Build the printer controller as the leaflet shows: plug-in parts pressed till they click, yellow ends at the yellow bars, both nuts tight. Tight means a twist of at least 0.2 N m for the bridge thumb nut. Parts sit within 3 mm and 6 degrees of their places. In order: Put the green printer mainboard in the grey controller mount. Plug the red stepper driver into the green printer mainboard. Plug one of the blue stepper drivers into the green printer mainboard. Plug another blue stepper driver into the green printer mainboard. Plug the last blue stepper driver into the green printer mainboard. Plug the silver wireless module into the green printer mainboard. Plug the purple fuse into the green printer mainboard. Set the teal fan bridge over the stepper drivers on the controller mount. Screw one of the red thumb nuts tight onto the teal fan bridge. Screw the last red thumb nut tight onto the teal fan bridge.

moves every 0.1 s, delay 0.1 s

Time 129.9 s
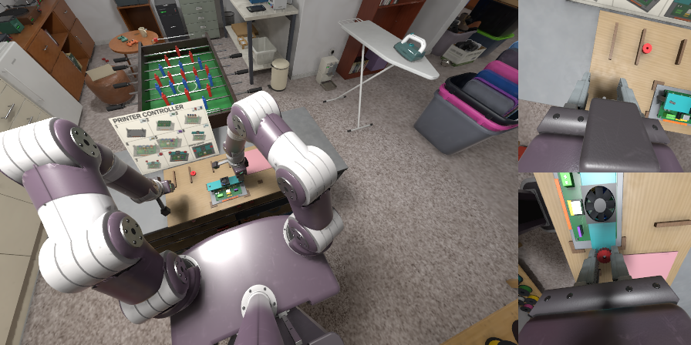C559 R479682349501600500465501594025e499564322 L399670329476587543593508535051e422552288

R501499499500544501500
R501499499500522501500
hold
hold
R501499499500501500515
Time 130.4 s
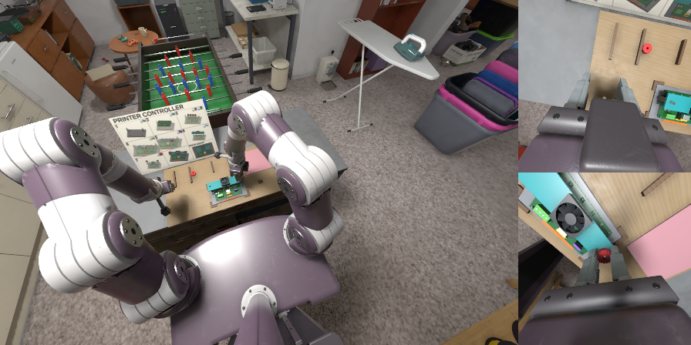C559 R479682349500600500514500599025e500564322 L399670329476587543593508535051e422552288

R501499499500501500513
hold
hold
hold
hold
R501490500501500500500 L502501502500494496500
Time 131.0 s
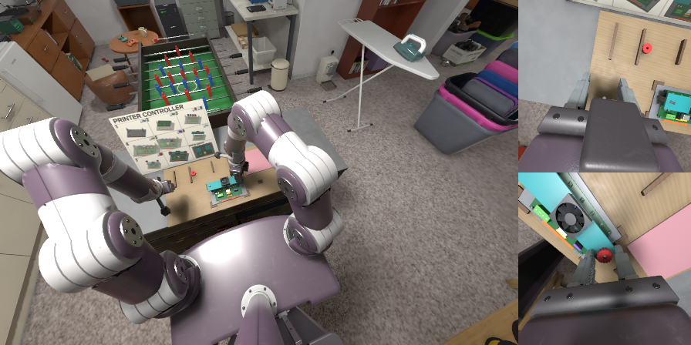C559 R479682349500600500514500599038e500564322 L399670329476587543593508535051e422552288

R503480501502500501506 L503503505499486491500
R515476507507500504500 L506505511499477485500
R527476514511500507504 L509505516499472482500
R528483514511500506500 L510504516498475485500
R523490512509500503500 L508503513498481490500
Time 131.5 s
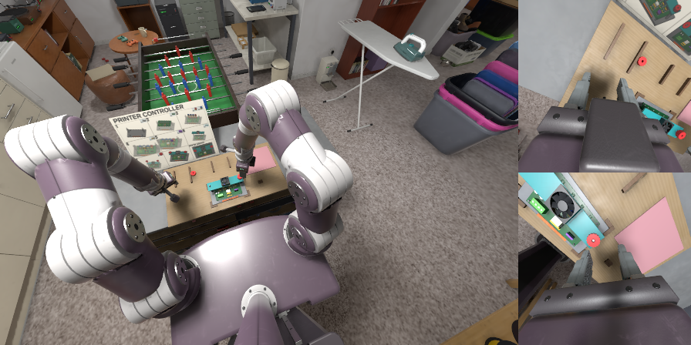C559 R486672353492599512515490598048e508556318 L402672335483593534574489566051e422554292

R519494510507500502500 L506503511498485492500
R517494510506501502500 L506502511498485492500
R518494510507501501500 L506502512498485492500
R522494511508500501505 L508503514498483493500
R524494512508500501500 L509504515497481493500
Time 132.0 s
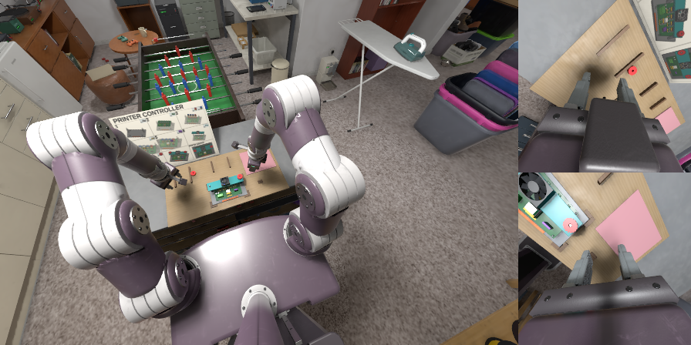C559 R497669360488596527516475596053e517552315 L405675342490596525545482588051e424557299

R525495513508501500497 L509504516496480493500
R526495514509501500500e522512479 L509505517496479493500e503510517
R532496517512501499500e526522466 L512508523494471491500e504517522
R537498519513501498500e525527467 L515512529491463490500e505528525
R531502515509501498500 L516517532491465493500
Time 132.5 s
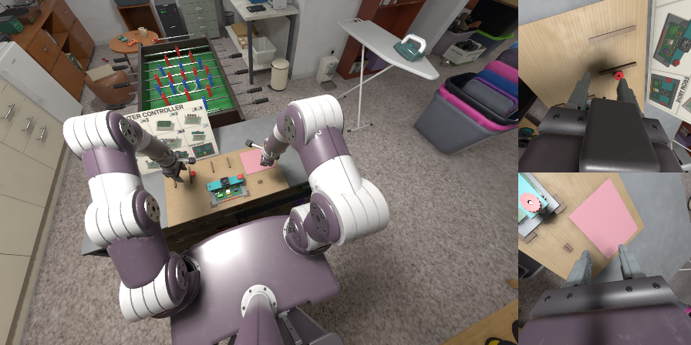C559 R510668367488590542517460590050e525556308 L410678352496599511501489599051e425563306

R520506510505501498500 L515521530491471495500
R511506505 L509520520495483497500
Re503510492 L504516509
R502498498 L502509501
L501503499501500500500
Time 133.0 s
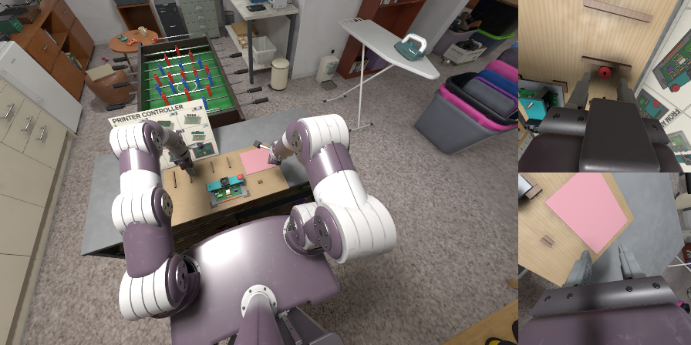C560 R517670370490587548517454587050e530563303 L415688363500600499466501594051e428580316

Re500504497
hold
hold
L500500499
hold
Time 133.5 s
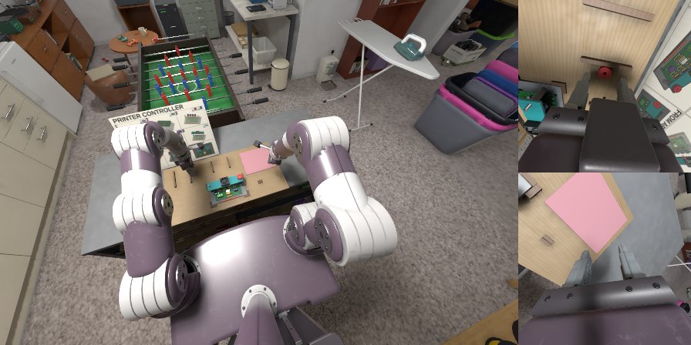C560 R517670371491587548517454587050e530563303 L415689363500600500466500594051e427581317

hold
hold
L499504498500500500486
L499510498500500500484
L499512499
L500511499
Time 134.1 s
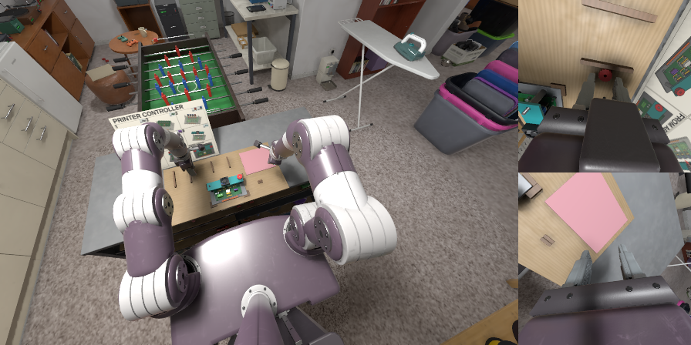C559 R517670371491587548517454587050e530563303 L415691363500600500466501594035e427583317

L500509499
L500506499
L500502499
hold
L500499499500500500465
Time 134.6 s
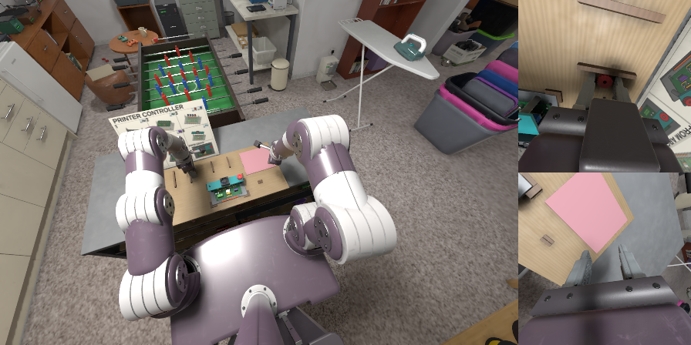C559 R517670371491587548517454587050e530563303 L415695363500600500466500594035e427586318

hold
hold
hold
hold
L500496499
L500493499
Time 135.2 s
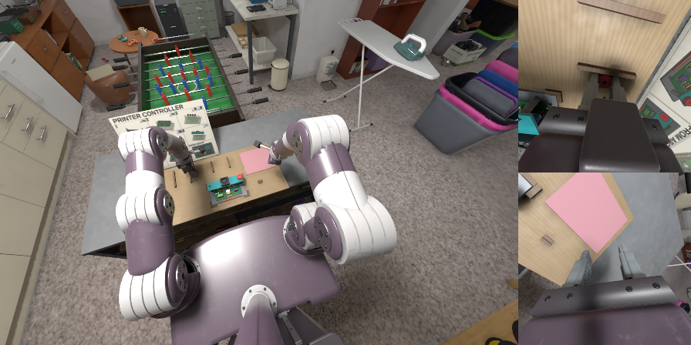C559 R517670371491587548517454587050e530563303 L415695363500600500466500594024e427586318

L500489499
L501487499
L501489498
L500491499
hold
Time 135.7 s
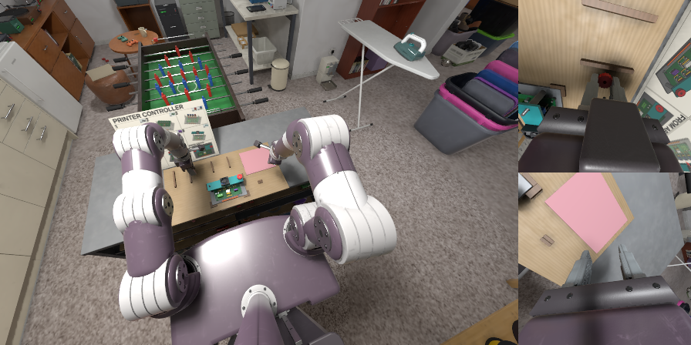C559 R517670371491587548517454587050e530563303 L415690363500600500466500594024e427583317

hold
hold
hold
L502492497501495500500
L506485494501489500500
L513480488500481500500
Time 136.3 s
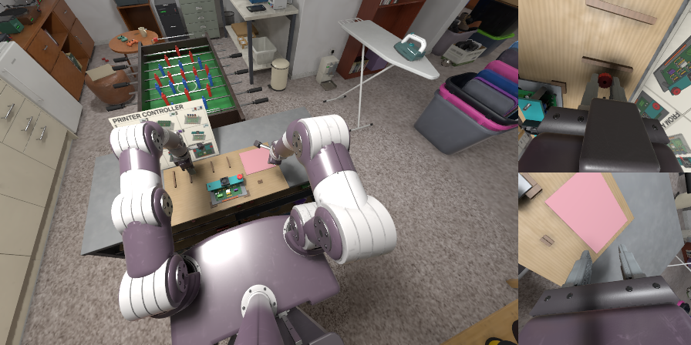C560 R517670371491587548517454587050e530563303 L416688363500600501461500592024e427581316

L520478481499475500500
L527478475499471500500
L532480471499469500500
L533483469499468500500
L534486469499469499500
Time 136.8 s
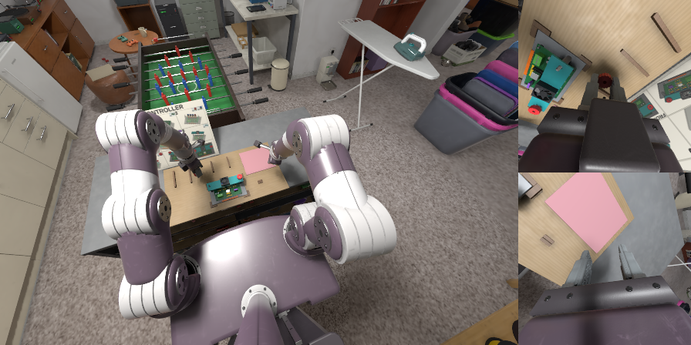C559 R517670371491587548517454587050e530563303 L430676350499600501418499557024e437563309

L531491471499473499500
L527496475499478500500
L518502483499487500500
L510505491
L504505495
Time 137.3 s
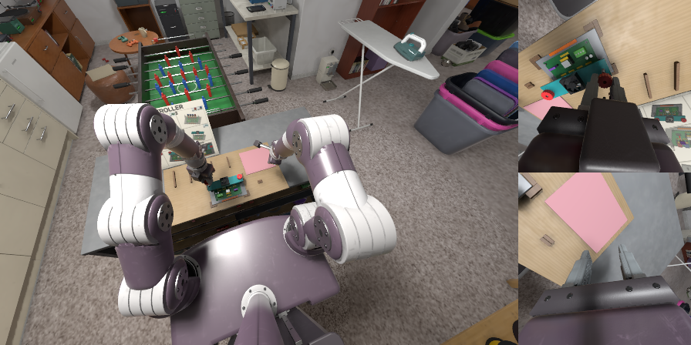C559 R517670371490587548517454587050e529563304 L442675340499600500404500528024e443557305

hold
L500500498
hold
hold
hold
hold
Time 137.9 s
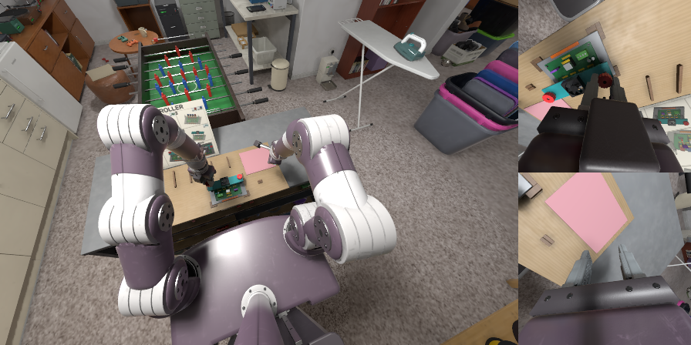C559 R517670371490587548517454587050e530563304 L443676339500600499404500528024e444558306

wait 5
L500500498
hold
hold
hold
L498501499
L497504499
hold
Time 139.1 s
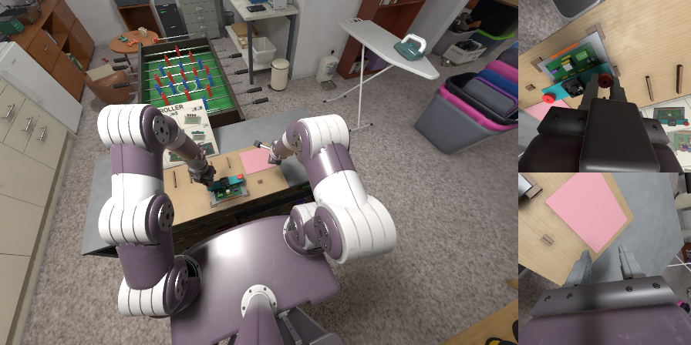C559 R517670371490587548517454587050e529563304 L442676339500600499404500528024e444558306

L500501499501500500500
L500502499
L500503499
L500503499
L500504499
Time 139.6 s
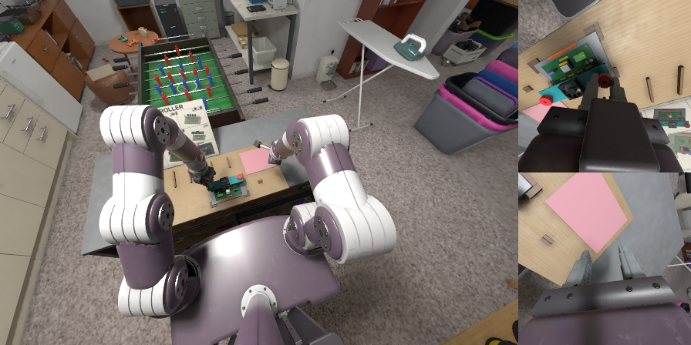C559 R517670371490587548517454587050e529563304 L442678339500600500404500528024e444559307

L499506498
L499505499
L499503499
L499503498
hold
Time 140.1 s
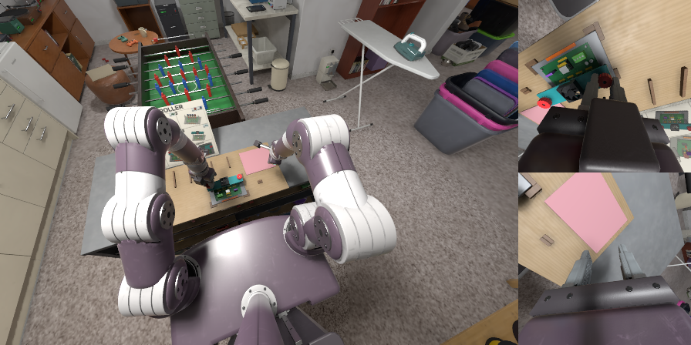C559 R517670371490587548517454587050e529563304 L442680339500600500404500528024e443561308

hold
hold
hold
L500503498500522500500
L501503497500545500500
L501503497500555500500
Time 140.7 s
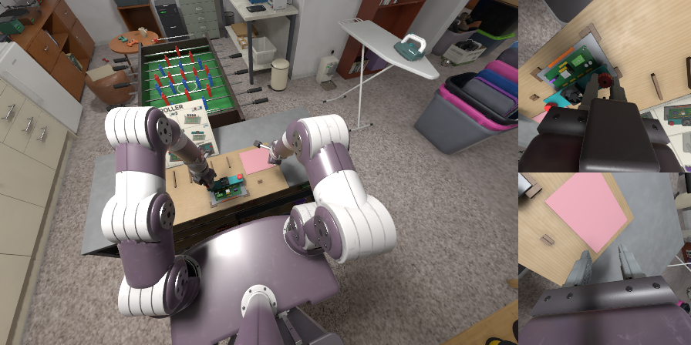C559 R516670371490587548517454587050e529563304 L442680339500600500418500557024e443561308

L501503497500556500500
L500503497500555500500
L500503496500555500500
L500503496500555500500
L499502496500555500500
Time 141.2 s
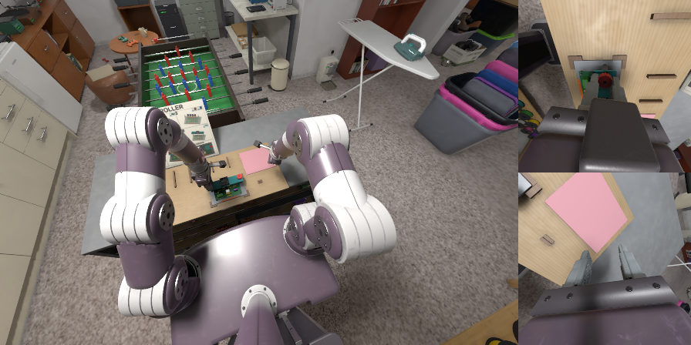C559 R516670371490587548517454587050e529563304 L443680338500600500496500600024e444561308

L499502497500556500500
L498502497500555500500
L498502497500555500500
L498502497500555500500
L498502498500555500500
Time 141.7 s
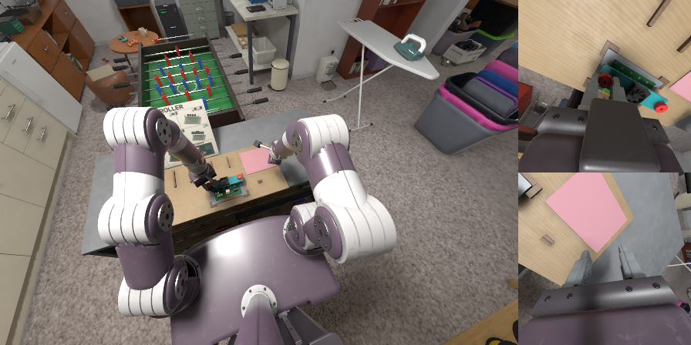C559 R517670371490587548517454587050e529563304 L442681337500600500589500546024e443560307

L498502498500555500500
L498502499500556500500
L498502499500555500500
L498501499500555500500
L498501500500556501500
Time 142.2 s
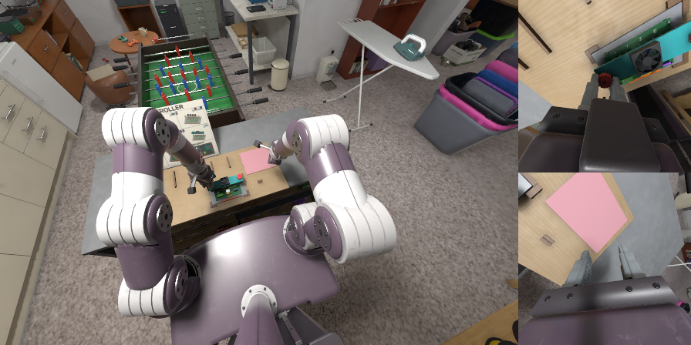C559 R517670371490587548517454587050e529563304 L441681337500600500585500447024e443561307

L498501500500555501500
L499501500500555500500
L499501500500555500500
L499501500500555500500
L500501500500555500500
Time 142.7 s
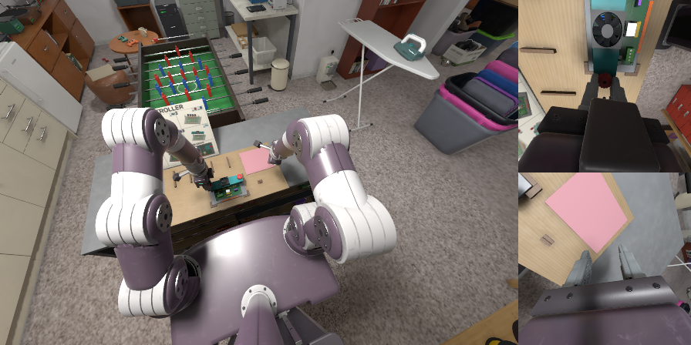C559 R517670371490587548517454587050e529563304 L441681338500600500498500400024e443561307

L500501500500555500500
L501501500500555500500
L501501500500555500500
L501500499500555500500
L501500499500552500500
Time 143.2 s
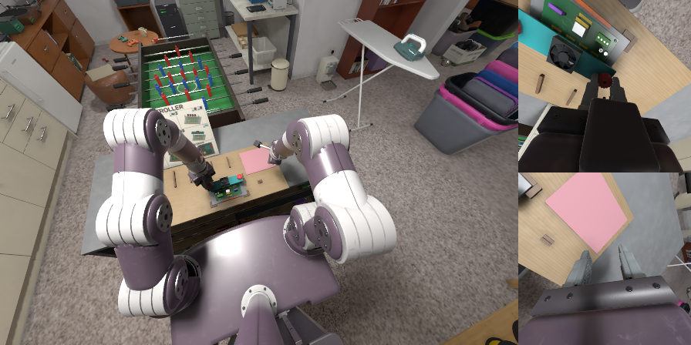C559 R517670371490587548517454587050e529563304 L441681339500600500419500441024e443561307

L501500499500533500500
hold
hold
hold
L500500499500500500514
L500500499500500500510
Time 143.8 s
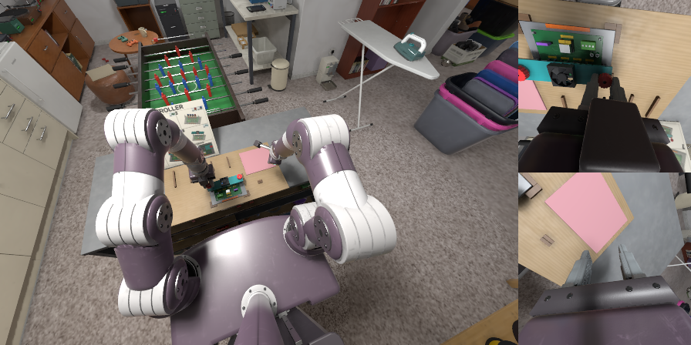C559 R517670371490587548517454587050e530563304 L442681339500600500403500476024e443561307

L499500499
hold
L500499499500488500500
L500499499500465500500
L500499498500450500500
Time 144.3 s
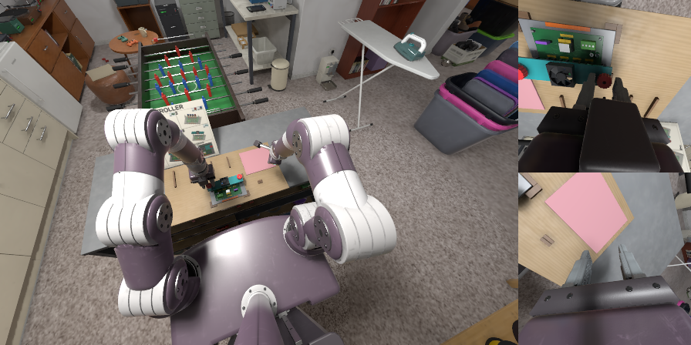C559 R517670371490587548517454587050e530563304 L442681339500600500405500470034e443562307

L500499498501446500500
L500499499500444500500
L500499499500444500500
L500500499500445500500
L500499498500445500500
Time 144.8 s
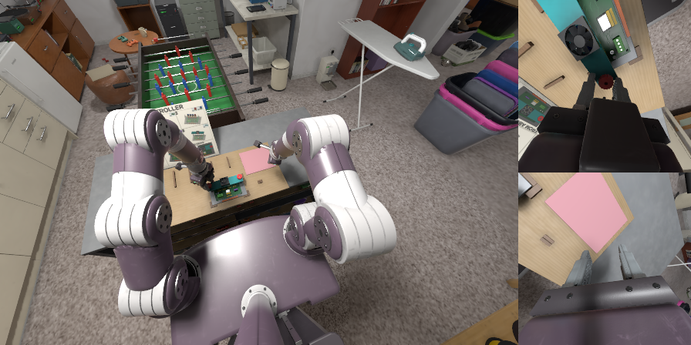C559 R517670371490587548517454587050e530563304 L442681339500600500474500403034e443561307

L500499498500445500500
L500499499500444500500
L500499499500445500500
L500499498500444500500
L500500498500445500500
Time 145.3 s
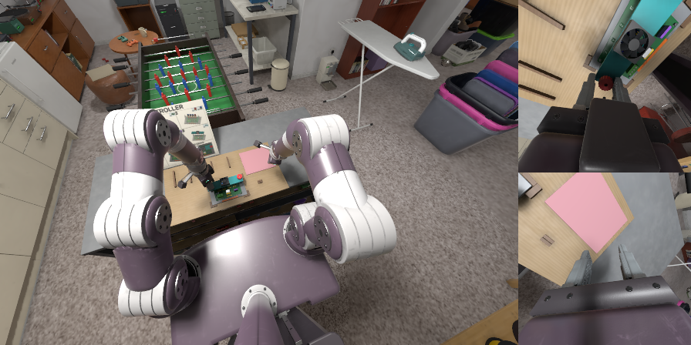C559 R517670371490587548517454587050e530563304 L442681338500600500571500429034e443561307

L500500499500445500500
L500499499500445500500
L500499499500444500500
L500499499500444500500
L500499499500445500500
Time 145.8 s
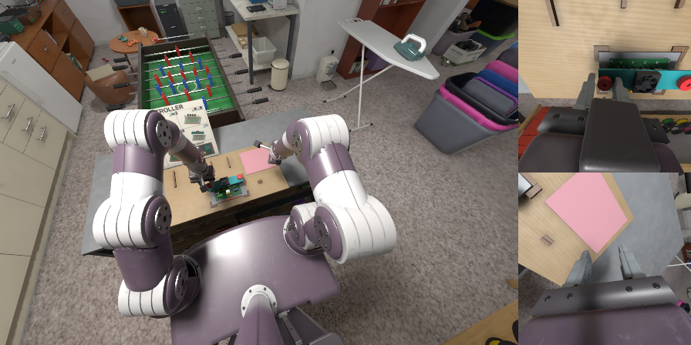C559 R517670371490587548517454587050e530563304 L442681338500600500593500536034e443562307

L500499498500445500500
L500499498501445500500
L500499498501445500500
L500499498500445500500
L500499499500445500500
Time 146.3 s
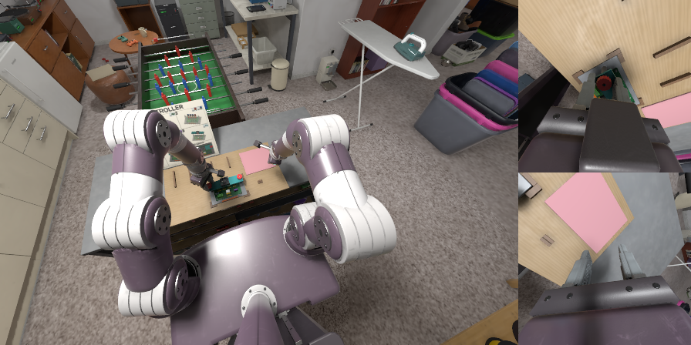C559 R517670371490587548517454587050e530563304 L442681338500600500517500599034e443561306

L500499499500444500500
L500499499501444500500
L500499499501444500500
L500499498500457500500
L500499498500480500500
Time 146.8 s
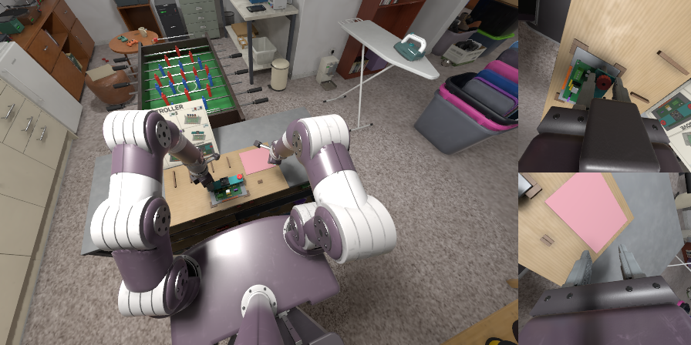C559 R517670371490587548517454587050e530563304 L442681338500600500424500565034e443561306

hold
L500500499500500500500
L500500499500500500466
hold
L500499499
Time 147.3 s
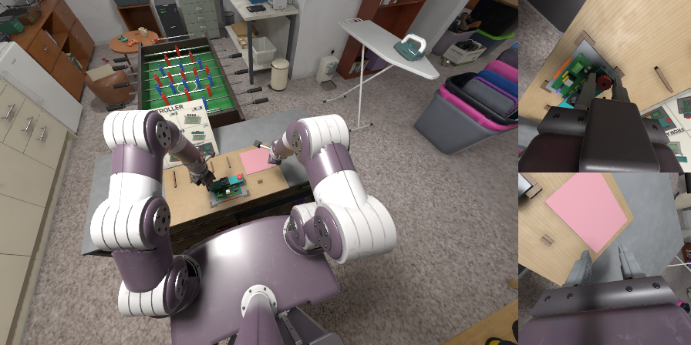C559 R517670371490587548517454587050e530563304 L442681338500600500418500557025e443561306

hold
L500499499500504500500
L500499499500524500500
L500499499500544500500
L500499499500553500500
L500499499500555500500
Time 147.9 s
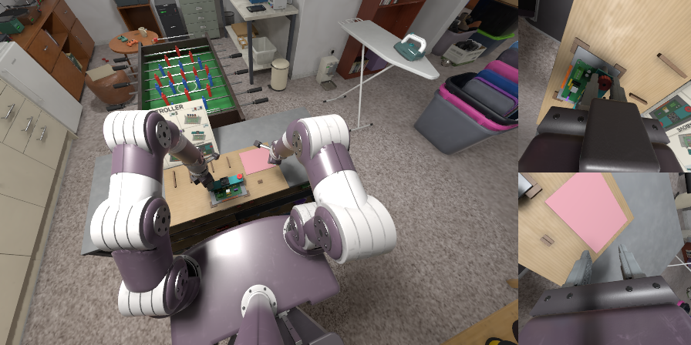C559 R517670371490587548517454587050e530563304 L442681338500600500442500581024e444561306

L500499499500556500500
L500499499500555500500
L500499499500555500500
L500499498500555500500
L500499498500555500500
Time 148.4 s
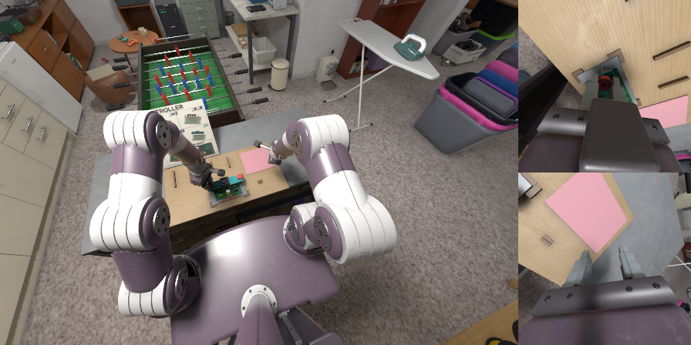C559 R517670371490587548517454587050e530563303 L442681338500600500541500591024e444561306

L500499498500556500500
L500499498499555500500
L500499498499555500500
L499499498500555500500
L499499498500555500500
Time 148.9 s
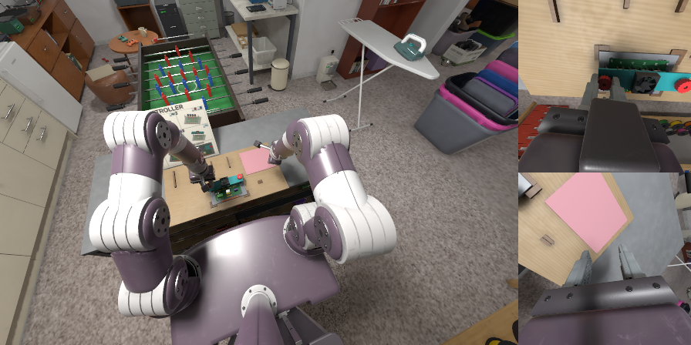C559 R517670371490587548517454587050e530563303 L442681338500600500599500510024e443562306

L499499498500555500500
L499499498500556500500
L499499498500555500500
L499499498500555500500
L499499499500556500500
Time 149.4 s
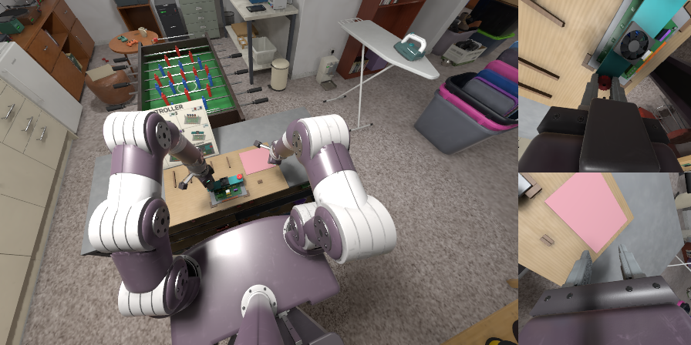C559 R517670371490587548517454587050e529563303 L442681338500600500559500419024e443562306

L499499499500556500500
L499499499500555500500
L499499499500555500500
L499499499501555500500
L499499499501556500500
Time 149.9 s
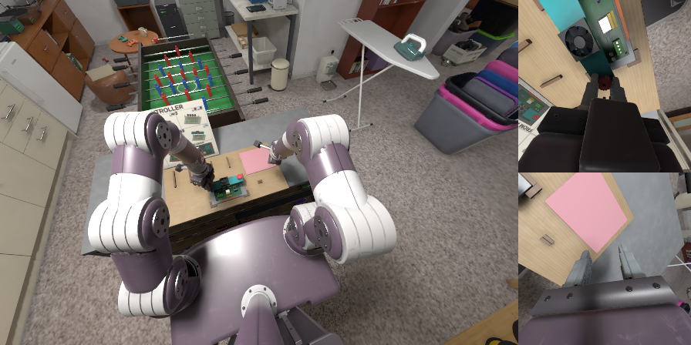C559 R517670371490587548517454587050e529563304 L442681338500600500460500409024e443562306

L499499499500555500500
L499499500500551500500
L499499500501532500500
hold
L499499499500502500500
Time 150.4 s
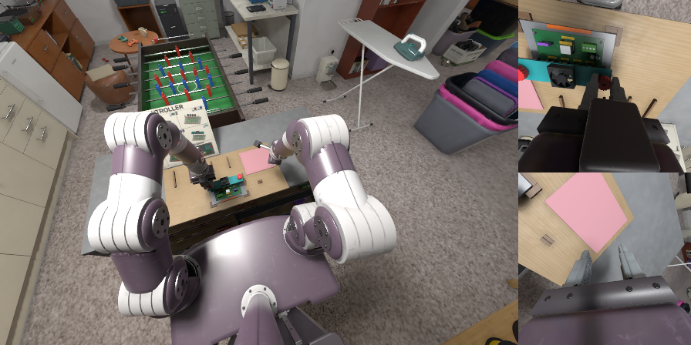C559 R517670371490587548517454587050e529563304 L442681338500600500403500476024e444562306

hold
hold
L500499499500500500515
L500499499500500500510
hold
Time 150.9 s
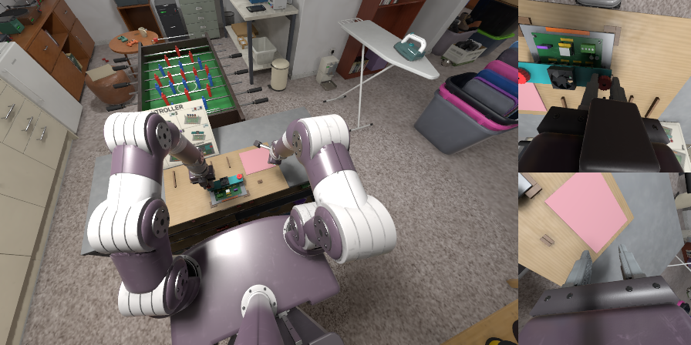C559 R517670371490587548517454587050e529563304 L442681338500600500403500477028e443562306

hold
L500499499500496500500
L500499499500477500500
L500499499500456500500
L499500499500446500500
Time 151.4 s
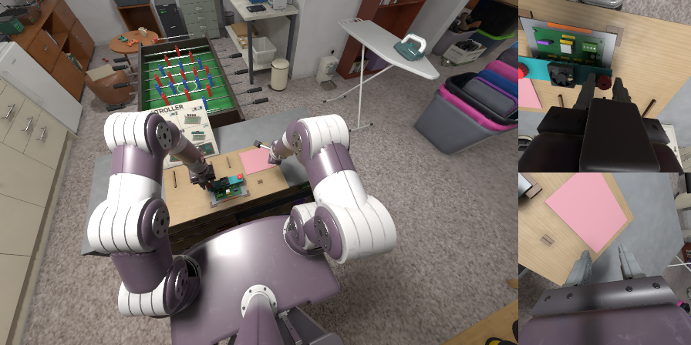C559 R517670371490587548517454587050e530563304 L442681338500600500411500454034e443562305

L499500499500445500500
L500499498500444500500
L500499498500444500500
L500499499500444500500
L500499500500445501500
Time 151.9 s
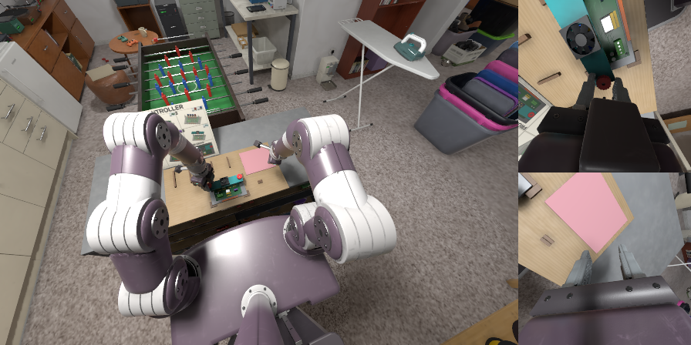C559 R517670371490587548517454587050e530563304 L442681338500600500485500401034e443562305

L500499499500445501500
L500499499500445500500
L500499499500445500500
L500499499500445500500
L500499499500445500500
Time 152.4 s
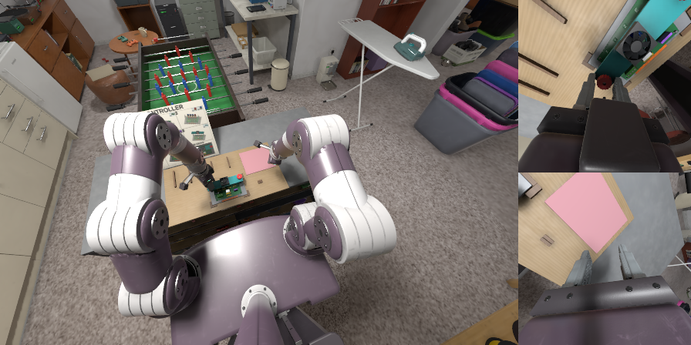C559 R517670371490587548517454587050e530563304 L442681338500600500578500437034e443562305

L500499499500445500500
L500500499500444500500
L500500499500444500500
L500499498500445500500
L500499498501445500500
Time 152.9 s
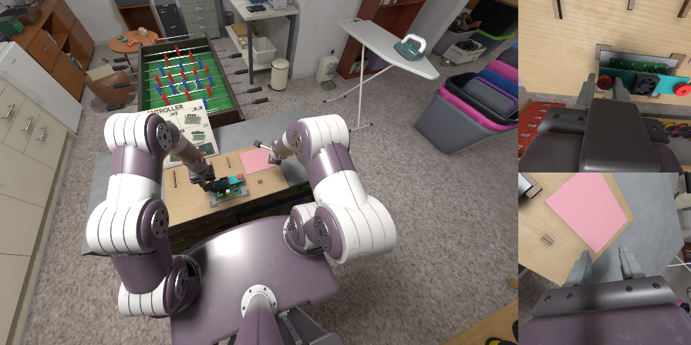C559 R517670371490587548517454587050e530563304 L442681338500600500593500536034e443562305

L500499499501445500500
L500499499500444500500
L500499499500444500500
L500500499500445500500
L500499499500445500500
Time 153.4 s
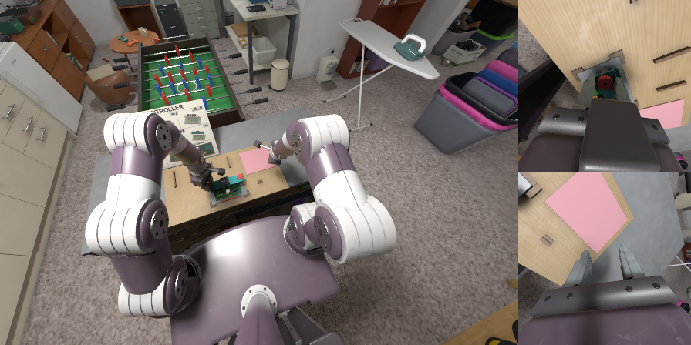C559 R517670371490587548517454587050e530563304 L442681338500600500516500599034e444562305

L500499499500445500500
L500499499501445500500
L500499499501449500500
L500499499500468500500
hold
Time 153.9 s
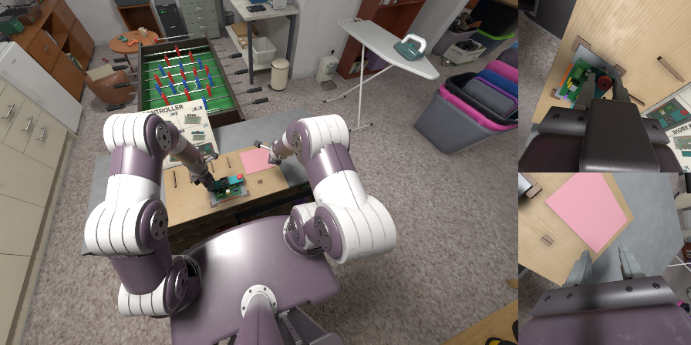C559 R517670371490587548517454587050e530563304 L442681338500600500424500565034e443562305

hold
hold
L500499499500500500466
hold
hold
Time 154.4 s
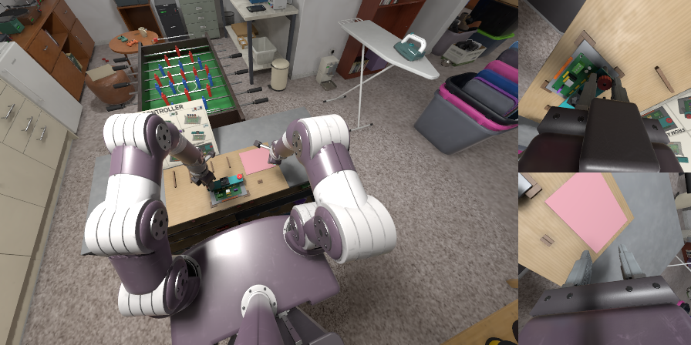C559 R517670371490587548517454587050e530563304 L442681338500600500418500557025e443562305

hold
L500499499500513500500
L500499499500535500500
L500499499500550500500
L500499499500555500500
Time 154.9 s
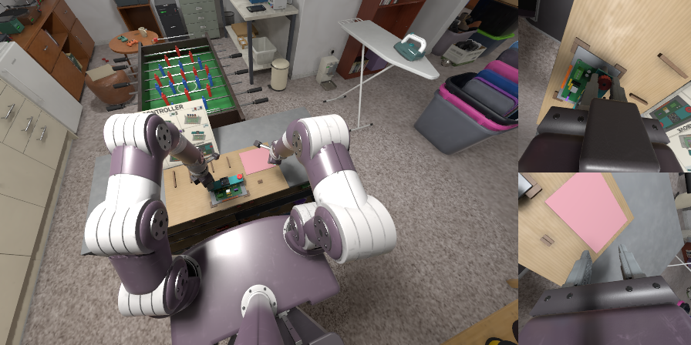C559 R517670371490587548517454587050e530563304 L442681338500600500442500581025e444562305

L500499499500556500500
L500499499500555500500
L500499498500555500500
L500500498500555500500
L500500499500556500500
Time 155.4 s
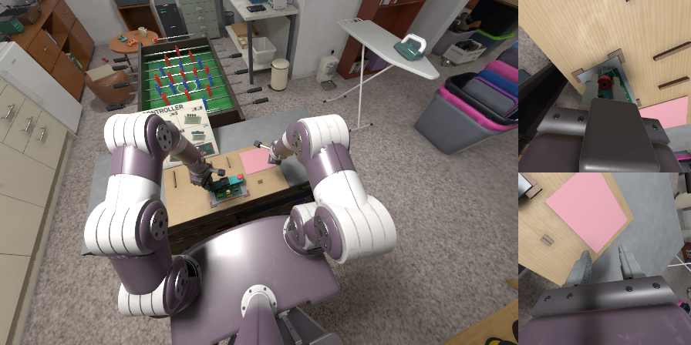C559 R517670371490587548517454587050e530563303 L442681338500600500541500591025e444562305

L500499498500556500500
L500499498500555500500
L500500498500555500500
L499500498499556500500
L499499498499555500500
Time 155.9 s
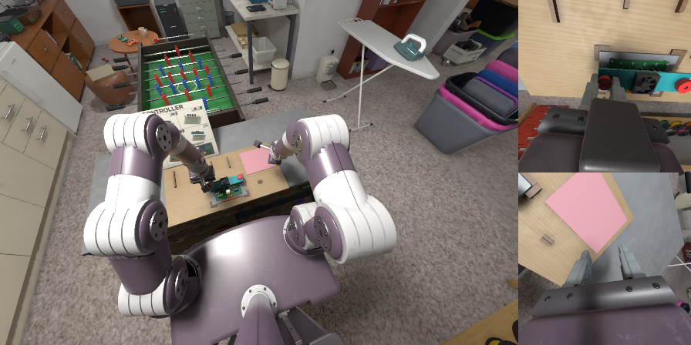C559 R517670371490587548517454587050e530563303 L442681338500600501599500510025e444562304

L499499498500555500500
L499499498500555500500
L499499498500556500500
L499499498500556500500
L499499499500555500500
